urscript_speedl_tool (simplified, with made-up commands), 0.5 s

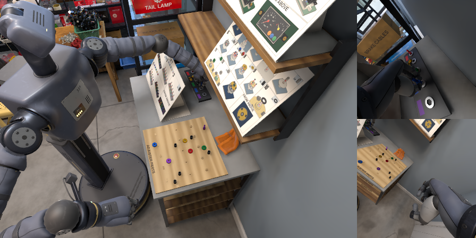R -178 730 164, 0 100 0, 93 0 37, 11, tips 17 28 107, 17 66 108, 6 43 74, -10 40 66, -21 39 60. L 144 1025 1009, 0 100 0, 31 0 -95, 3, tips 15 -37 124, 25 -55 125, 5 -53 125, -10 -42 56, -22 -41 51. Base. Camera 1082, -1 81 58, 100 1 0

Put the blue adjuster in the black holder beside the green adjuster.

right: speedl(in_tool([0.000, 0.000, 0.000, 0.00, 0.00, 0.00]), a=5)
right: rq_move(224)
right: set_thumb([0.000, 0.000, 0.000])
right: set_index([0.000, 0.000, 0.000])
right: set_middle([0.000, 0.000, 0.000])
right: set_ring([0.000, 0.000, 0.000])
right: set_little([0.000, 0.000, 0.000])
left: speedl(in_tool([0.001, 0.000, 0.015, 0.08, 0.01, 0.05]), a=5)
left: rq_move(255)
left: set_thumb([0.000, 0.000, 0.000])
left: set_index([-0.001, 0.002, -0.001])
left: set_middle([0.000, 0.000, 0.000])
left: set_ring([0.000, 0.000, 0.000])
left: set_little([0.000, 0.000, 0.000])
set_base([0.000, 0.000, 0.000])
